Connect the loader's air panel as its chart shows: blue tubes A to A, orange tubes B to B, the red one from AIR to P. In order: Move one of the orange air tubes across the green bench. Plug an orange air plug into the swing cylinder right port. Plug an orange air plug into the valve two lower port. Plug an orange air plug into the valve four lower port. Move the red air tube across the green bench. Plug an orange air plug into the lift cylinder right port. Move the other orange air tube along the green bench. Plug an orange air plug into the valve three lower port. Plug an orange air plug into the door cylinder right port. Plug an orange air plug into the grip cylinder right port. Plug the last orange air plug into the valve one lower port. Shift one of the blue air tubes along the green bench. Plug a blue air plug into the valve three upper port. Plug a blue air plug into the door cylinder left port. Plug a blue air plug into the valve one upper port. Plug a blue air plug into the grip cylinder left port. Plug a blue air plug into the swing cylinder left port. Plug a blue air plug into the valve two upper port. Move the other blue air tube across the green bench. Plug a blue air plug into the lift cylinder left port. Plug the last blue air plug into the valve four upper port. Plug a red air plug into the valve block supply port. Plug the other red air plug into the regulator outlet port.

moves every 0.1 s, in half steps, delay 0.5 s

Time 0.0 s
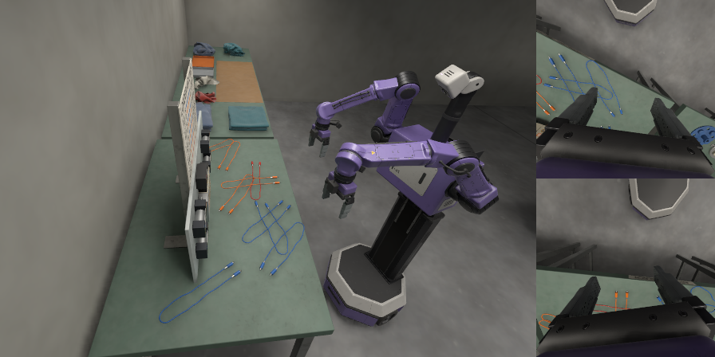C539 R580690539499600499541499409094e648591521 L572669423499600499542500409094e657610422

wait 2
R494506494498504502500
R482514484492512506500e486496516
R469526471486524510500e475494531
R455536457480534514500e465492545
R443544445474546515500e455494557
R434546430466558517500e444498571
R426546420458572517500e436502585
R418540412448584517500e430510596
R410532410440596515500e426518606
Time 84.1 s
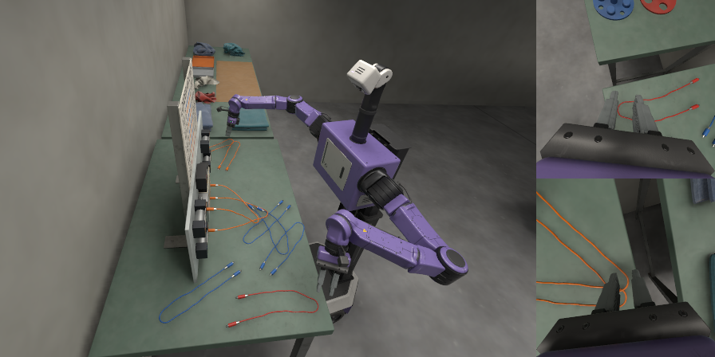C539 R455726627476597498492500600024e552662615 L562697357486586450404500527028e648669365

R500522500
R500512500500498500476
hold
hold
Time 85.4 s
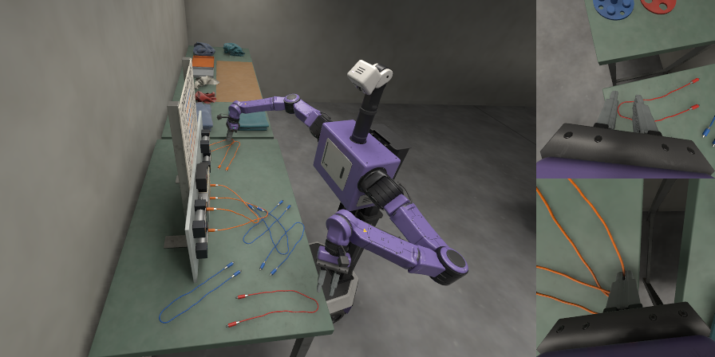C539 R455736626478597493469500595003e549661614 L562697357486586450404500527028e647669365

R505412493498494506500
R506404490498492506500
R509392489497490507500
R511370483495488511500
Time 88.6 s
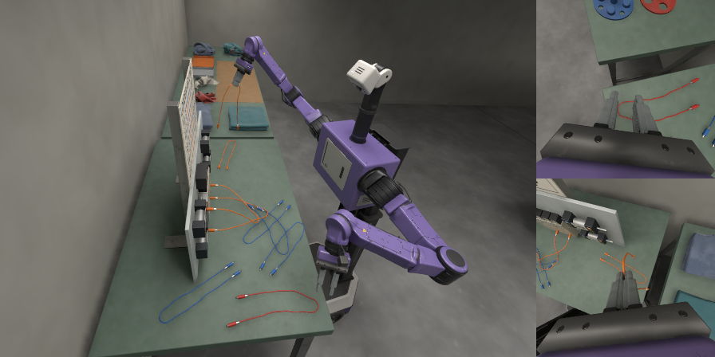C539 R469638600460588473443499582003e550651614 L562697357486586450404500527028e647669365

R585518380505504487500
R586518382505504487500
R585520384505504487500
R587524385505504487500
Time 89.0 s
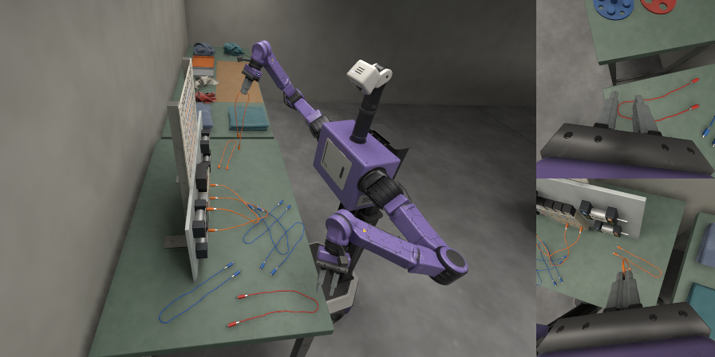C539 R482640580465591478446499584003e552654615 L562697357486586450404500527028e647669365

R589528386505504487500
R592534389505504487500
R593536398505506489500e472468479
R581540426505508489500e476480484
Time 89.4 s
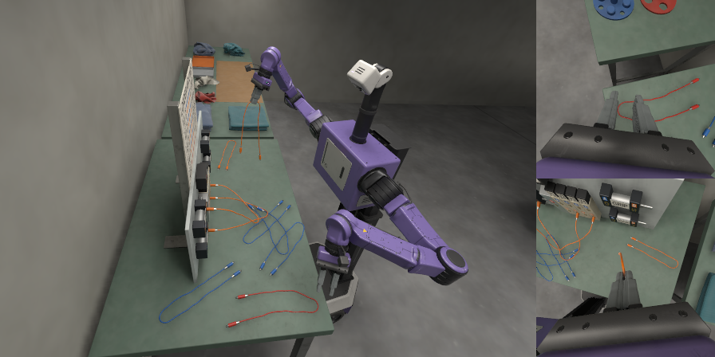C539 R495643561470594482448499585003e551652615 L562697357486586450404500527028e647669365

R565544460504508491500
R542548509501510492500
R523554555500514496500
R507564596499516497500
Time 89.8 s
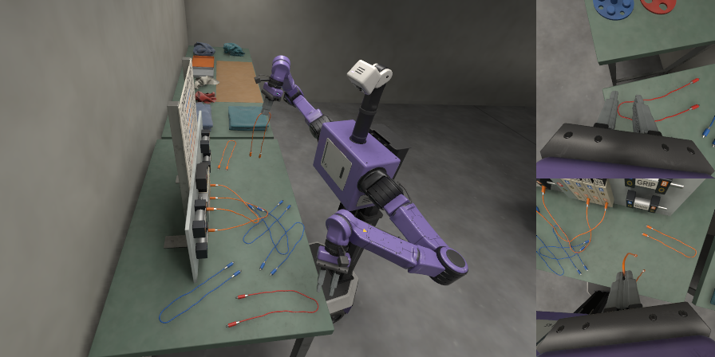C539 R510648542475596487450499587003e548646612 L562697357486586450404500527028e647669365

R498576623500518500500
R496588635501520498500e629616533
R495596637503520499500e661598524
R496604635504520500500e676576509
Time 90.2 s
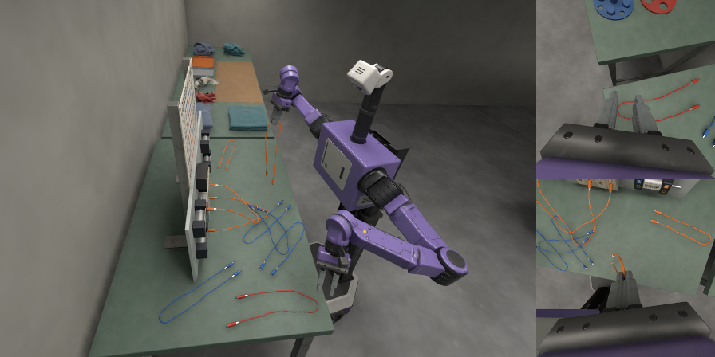C539 R518656541478597489455500589003e549649613 L562697357486586450404500527028e648669365

R496608635504520500500e671562491
R495612630504520502500
R494618623502518501500
R495624615502516501500
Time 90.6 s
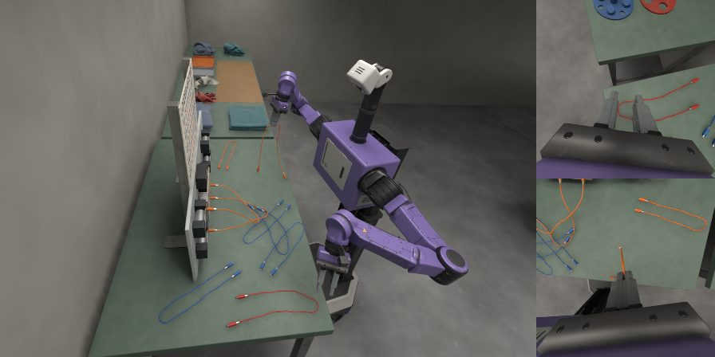C539 R518670561478597490465502594003e569669619 L562697357486586450404500527028e648669365

R498630608503514499500
R499630600502512501500
R501630591502512501500e570516462
R499630584502512501500e568458483
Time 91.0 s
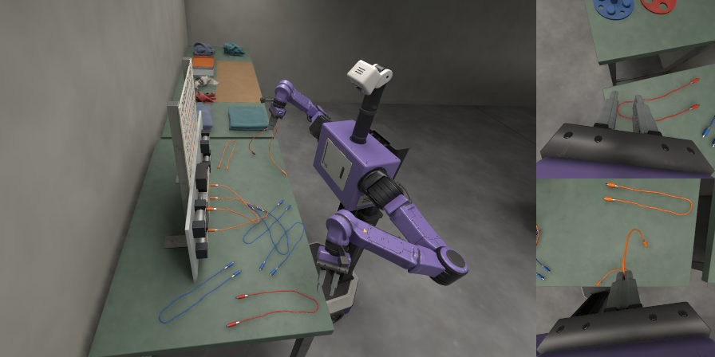C539 R517688583477597493475501597003e595680616 L562697357486586450404500527028e648669365

R501632576502510501500e555424499
R499620569502508501500e533436505
R497602564501506503500e514468504
R493576558e500480506
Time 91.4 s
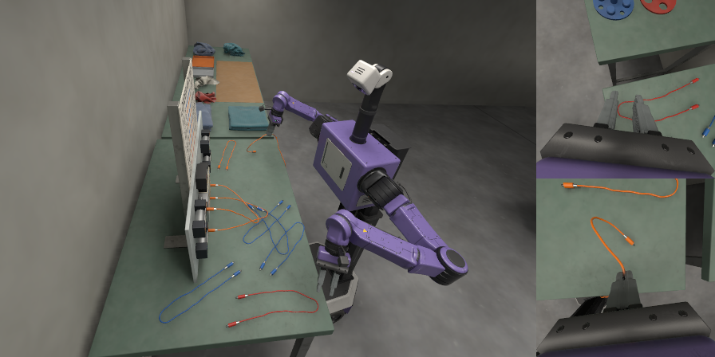C539 R517709599477597495482501598003e609687609 L562697357486586450404500527028e647669365

R492556551e490486509
R493534536
hold
R499506508
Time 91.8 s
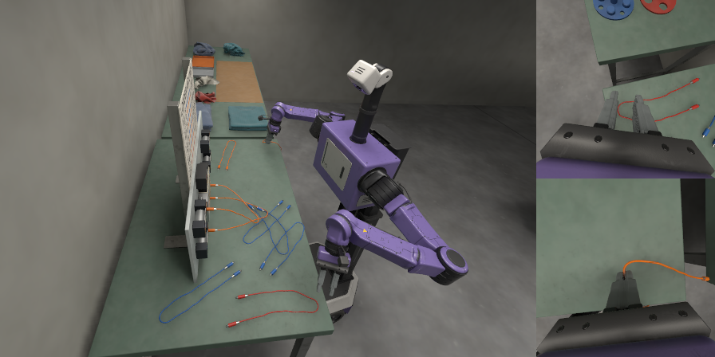C539 R517729611477597496487501599003e615677609 L562697357486586450404500527028e648669365

hold
hold
hold
hold
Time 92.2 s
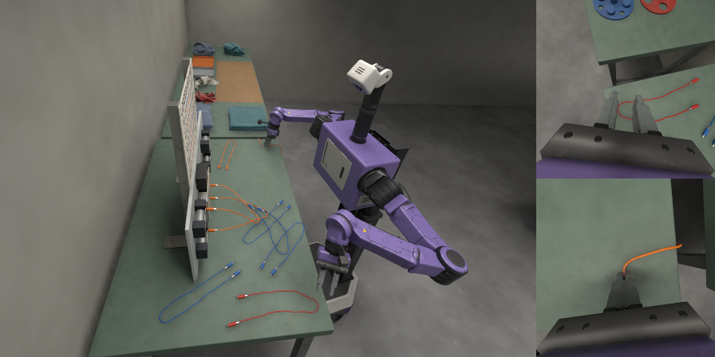C539 R516736618476597497488500599003e614676610 L562697357486586450404500527028e648669365

hold
hold
hold
hold
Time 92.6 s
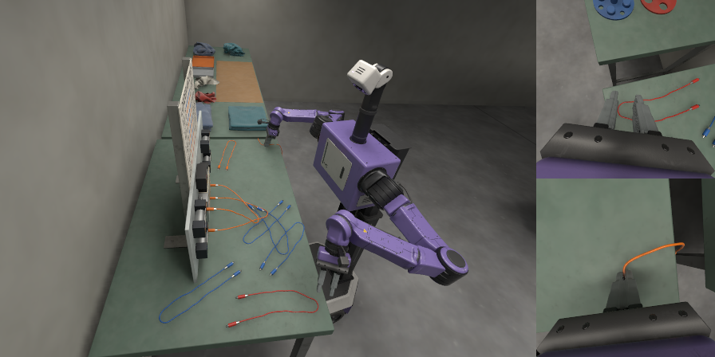C539 R516736618476597497488500599003e614676610 L562697357486586450404500527028e648669365

hold
hold
hold
hold
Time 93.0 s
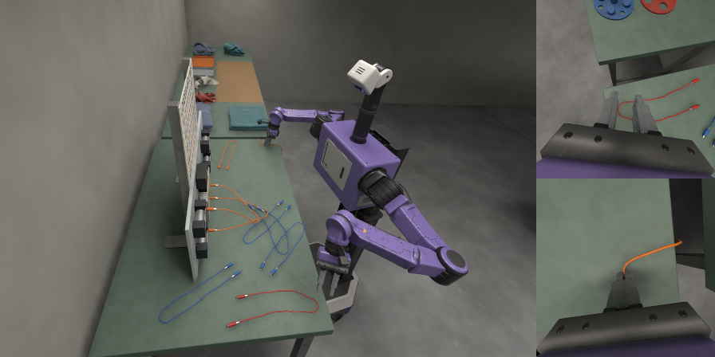C539 R516736618476597497488500599003e614676610 L562697357486586450404500527028e648669365

hold
hold
hold
hold
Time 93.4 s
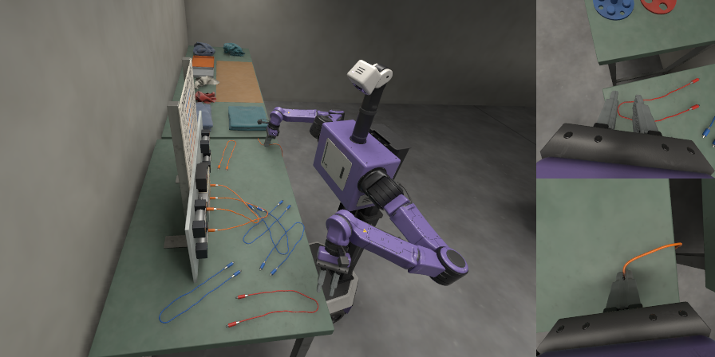C539 R516736618476597497488500599003e614676610 L562697357486586450404500527028e648669365

hold
hold
hold
hold
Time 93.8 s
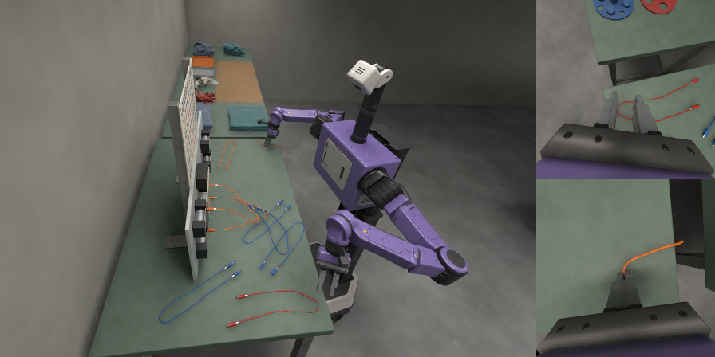C539 R516736618476597497488500599003e614676610 L562697357486586450404500527028e648669365

hold
hold
hold
hold
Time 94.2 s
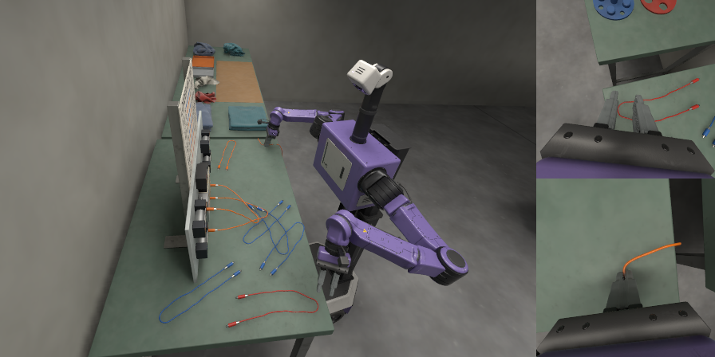C539 R516736618476597497488500599003e614676610 L562697357486586450404500527028e648669365

hold
hold
hold
hold
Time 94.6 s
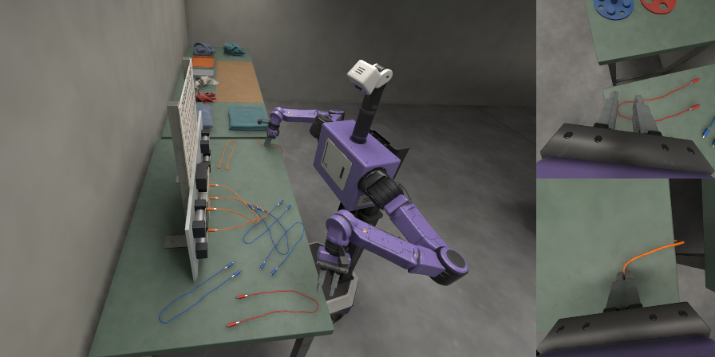C539 R516736618476597497488500599003e614676610 L562697357486586450404500527028e648669365

hold
hold
hold
hold
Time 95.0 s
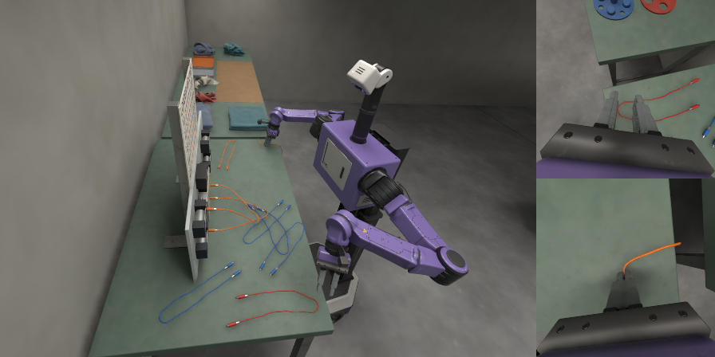C539 R516736618476597497488500599003e614676610 L562697357486586450404500527028e648669365

hold
hold
hold
hold
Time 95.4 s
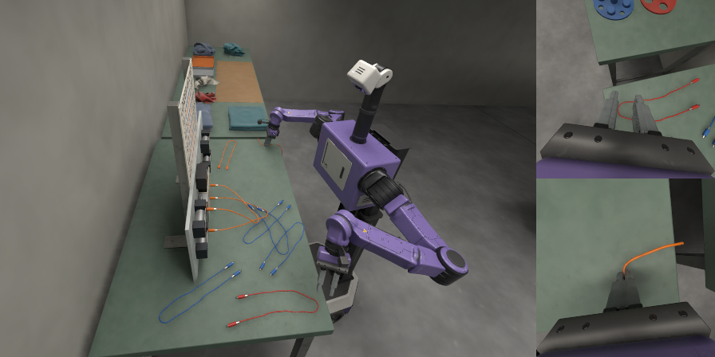C539 R516736618476597497488500599003e614676610 L562697357486586450404500527028e648669365

hold
hold
hold
hold
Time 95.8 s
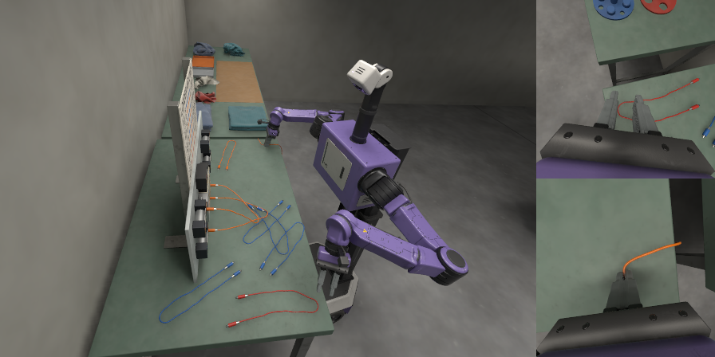C539 R516736618476597497488500599003e614676610 L562697357486586450404500527028e648669365

hold
hold
hold
hold
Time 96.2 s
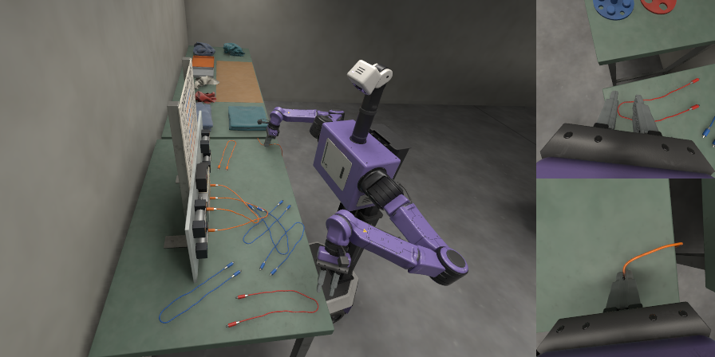C539 R516736618476597497488500599003e614676610 L562697357486586450404500527028e648669365

hold
hold
hold
hold
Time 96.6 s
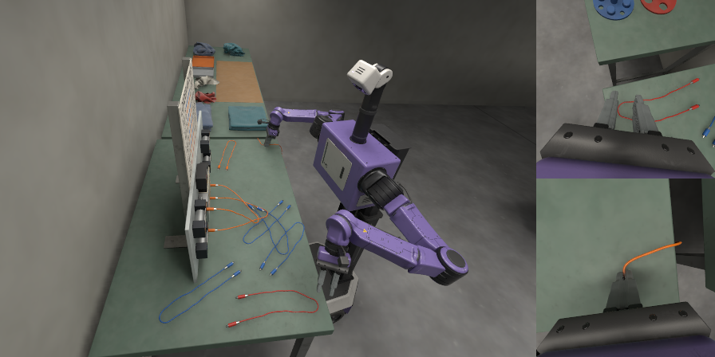C539 R516736618476597497488500599003e614676610 L562697357486586450404500527028e648669365

hold
hold
hold
hold
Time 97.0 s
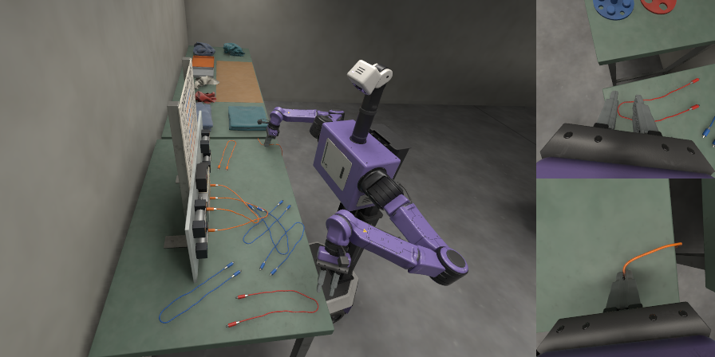C539 R516736618476597497488500599003e614676610 L562697357486586450404500527028e648669365

hold
hold
hold
hold
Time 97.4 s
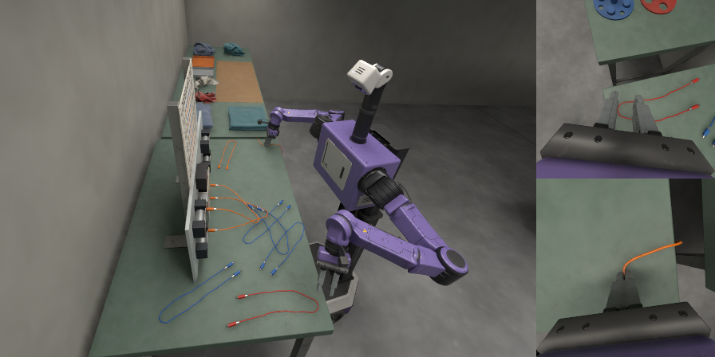C539 R516736618476597497488500599003e614676610 L562697357486586450404500527028e648669365

hold
hold
hold
hold
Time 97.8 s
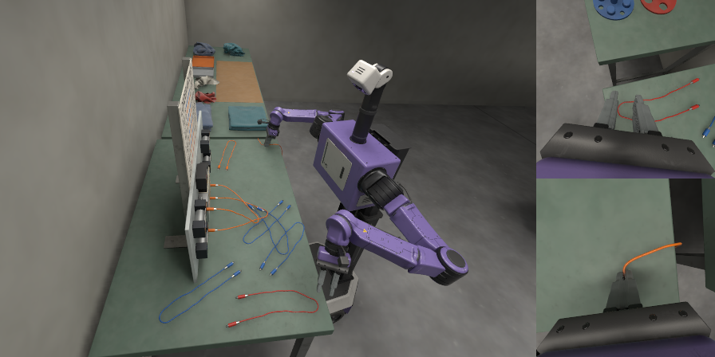C539 R516736618476597497488500599003e614676610 L562697357486586450404500527028e648669365

hold
hold
hold
hold
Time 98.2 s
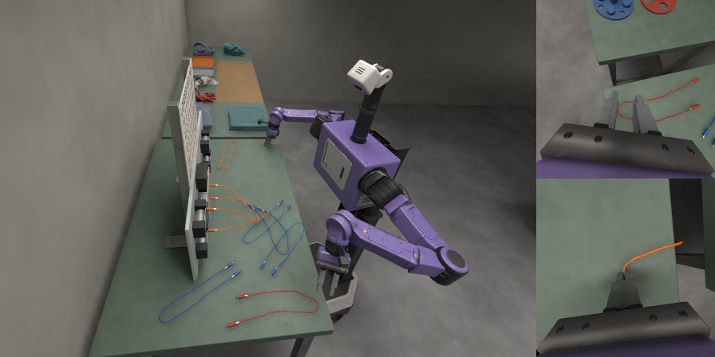C539 R516736618476597497488500599003e614676610 L562697357486586450404500527028e648669365

hold
hold
hold
hold
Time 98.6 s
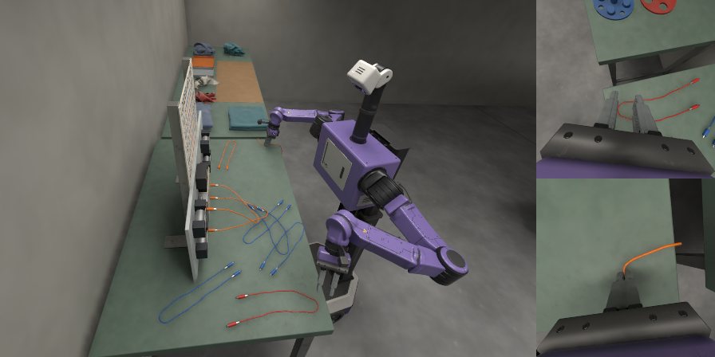C539 R516736618476597497488500599003e614676610 L562697357486586450404500527028e648669365

hold
hold
hold
hold
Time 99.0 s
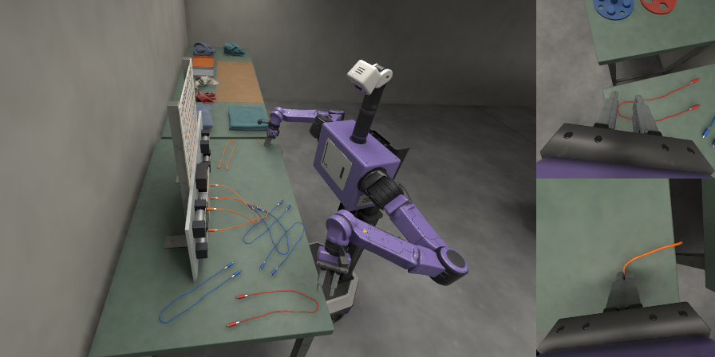C539 R516736618476597497488500599003e614676610 L562697357486586450404500527028e648669365

hold
hold
hold
hold
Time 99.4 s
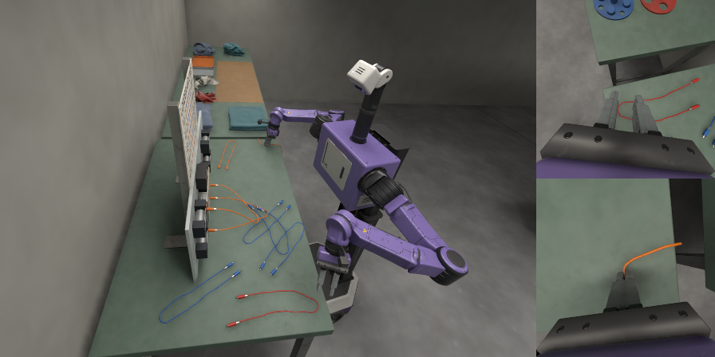C539 R516736618476597497488500599003e614676610 L562697357486586450404500527028e648669365

hold
hold
hold
hold
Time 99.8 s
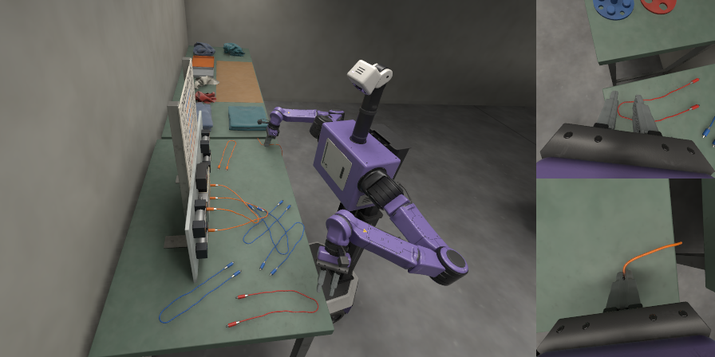C539 R516736618476597497488500599003e614676610 L562697357486586450404500527028e648669365

hold
hold
hold
hold
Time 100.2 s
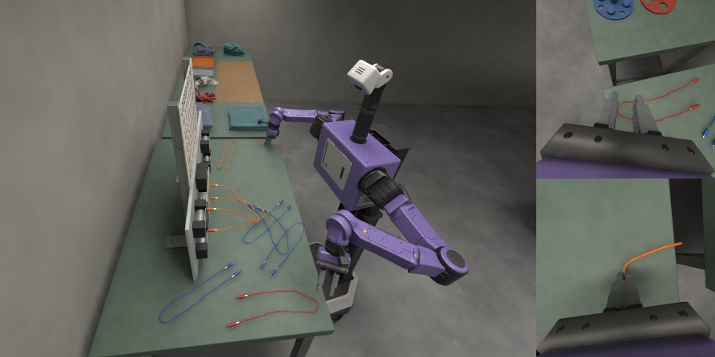C539 R516736618476597497488500599003e614676610 L562697357486586450404500527028e648669365

hold
hold
hold
hold
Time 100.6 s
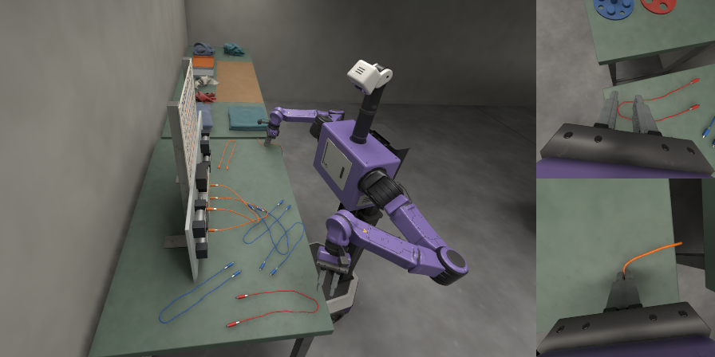C539 R516736618476597497488500599003e614676610 L562697357486586450404500527028e648669365

hold
hold
hold
hold
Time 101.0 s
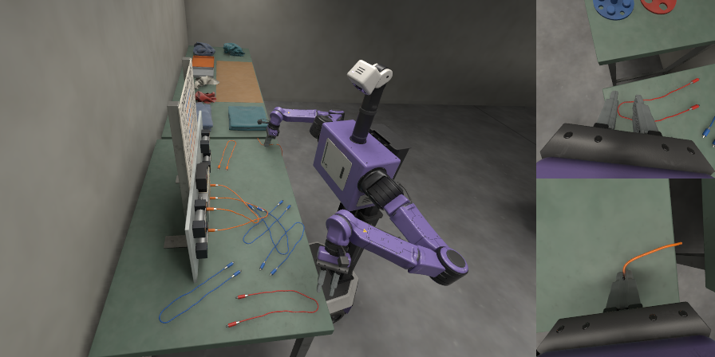C539 R516736618476597497488500599003e614676610 L562697357486586450404500527028e648669365

hold
hold
hold
hold
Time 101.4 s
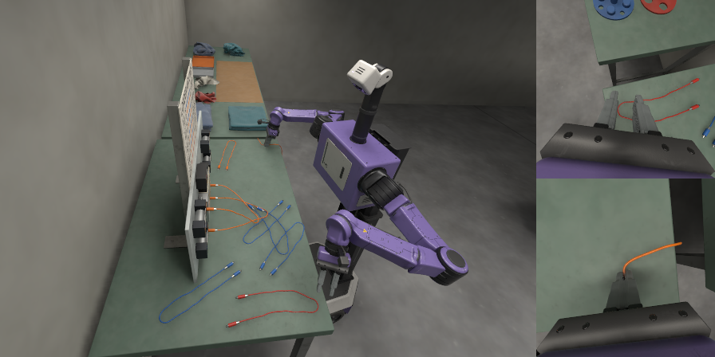C539 R516736618476597497488500599003e614676610 L562697357486586450404500527028e648669365

hold
hold
hold
hold
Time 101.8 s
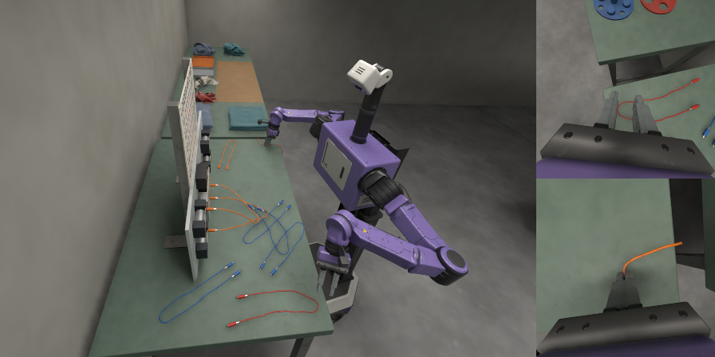C539 R516736618476597497488500599003e614676610 L562697357486586450404500527028e648669365

hold
hold
hold
hold
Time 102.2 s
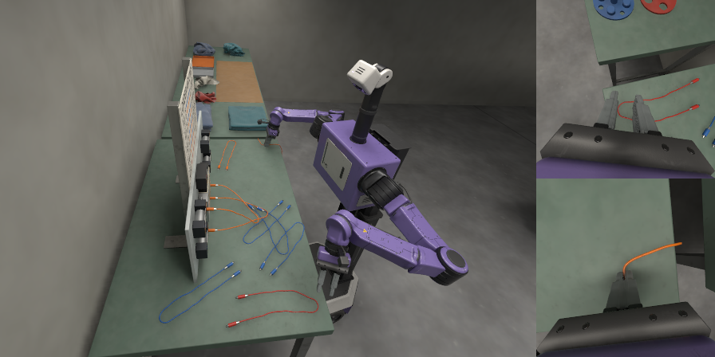C539 R516736618476597497488500599003e614676610 L562697357486586450404500527028e648669365

hold
hold
hold
hold
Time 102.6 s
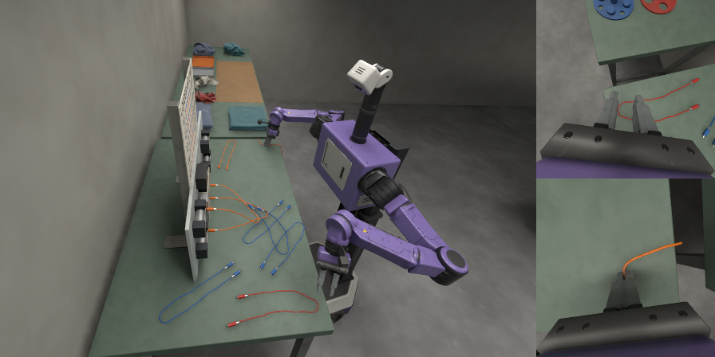C539 R516736618476597497488500599003e614676610 L562697357486586450404500527028e648669365

hold
hold
hold
hold
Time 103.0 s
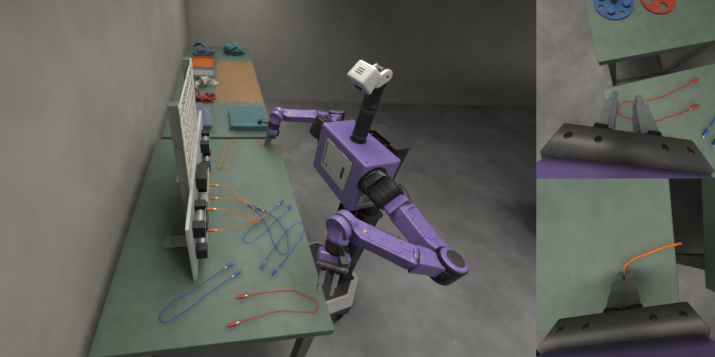C539 R516736618476597497488500599003e614676610 L562697357486586450404500527028e648669365

hold
hold
hold
hold
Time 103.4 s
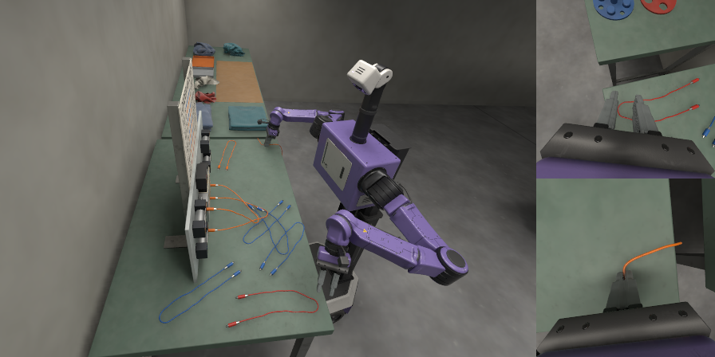C539 R516736618476597497488500599003e614676610 L562697357486586450404500527028e648669365

hold
hold
hold
hold
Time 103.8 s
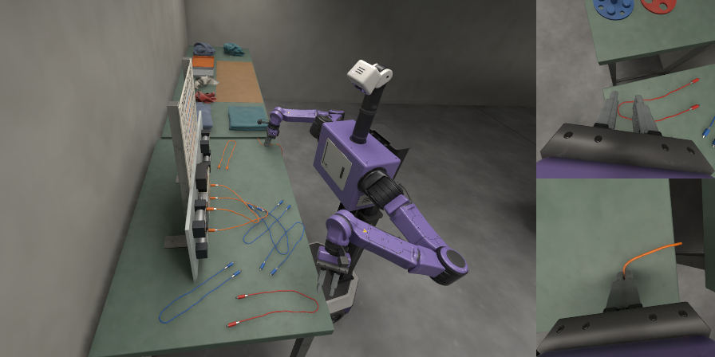C539 R516736618476597497488500599003e614676610 L562697357486586450404500527028e648669365

hold
hold
hold
hold
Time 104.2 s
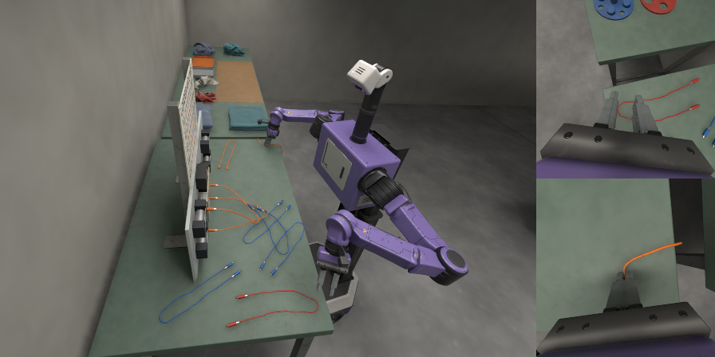C539 R516736618476597497488500599003e614676610 L562697357486586450404500527028e648669365

hold
hold
hold
hold
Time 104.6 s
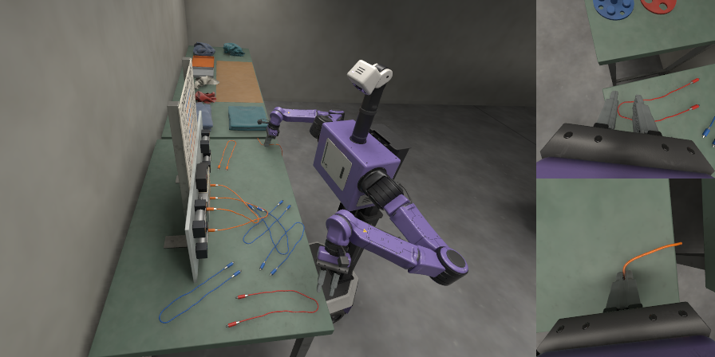C539 R516736618476597497488500599003e614676610 L562697357486586450404500527028e648669365

hold
hold
hold
hold
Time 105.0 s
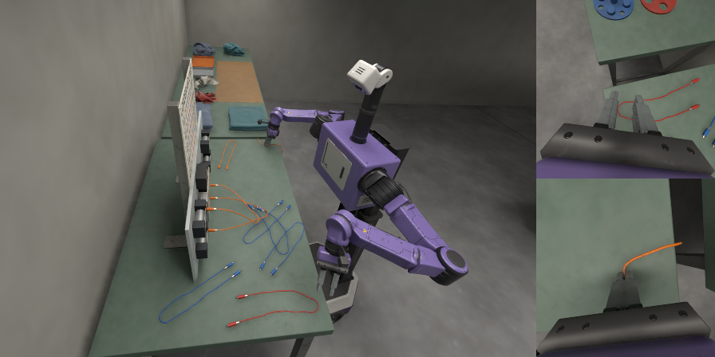C539 R516736618476597497488500599003e614676610 L562697357486586450404500527028e648669365

hold
hold
hold
hold
